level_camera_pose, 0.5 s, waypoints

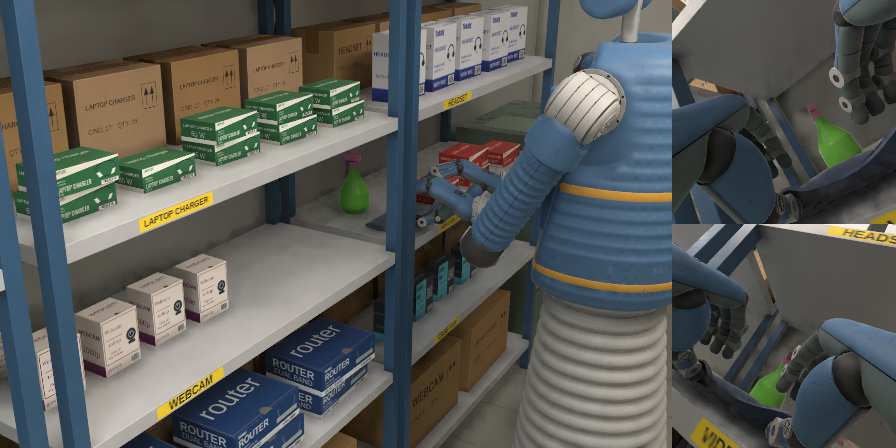R 320 834 2534, -83 56 7, -56 -83 4, 47, tips 27 40 198, 37 112 200, 7 113 200, -22 110 195. L 223 833 2394, -76 56 32, 52 83 -22, 45, tips 26 -40 198, 37 -112 200, 7 -109 199, -22 -109 194. Camera 1893, 0 34 94, 100 1 0
R580709883417556507444417504047t500500500i500500500m500500500r500500500 L556708849424556532552583478045t500500500i500500500m500500500r500500500

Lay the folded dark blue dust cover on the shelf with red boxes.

R588707880418556507444417504059t500493500i500504500m500504499r500508499 L564707845424556532552583478058t500507500i500495500m500492500r500492499
